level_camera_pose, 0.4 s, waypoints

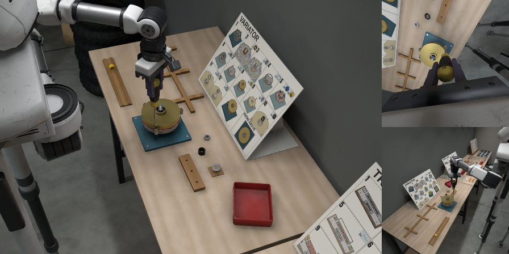R -81 896 1018, 0 100 0, -53 0 -85, 31. Base. Camera 1982, 2 72 70, 100 -3 0
R480724505500600500447500415031 B500500500

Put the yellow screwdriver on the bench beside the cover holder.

R480717507500600501438500422000
